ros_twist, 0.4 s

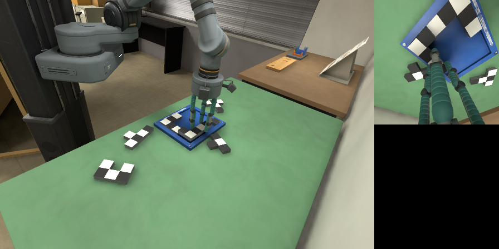R 509 -107 45, 0 0 -100, -77 64 0, 45. Base. Camera 441 -696 478, 3 80 -60, 99 4 9

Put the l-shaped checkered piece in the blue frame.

twist: {linear: {x: 0.001, y: -0.001, z: -0.018}, angular: {x: 0.00, y: 0.00, z: 0.00}}
gripper: {position: 0.040}
cmd_vel: {linear: {x: 0.000, y: 0.000}, angular: {z: 0.000}}
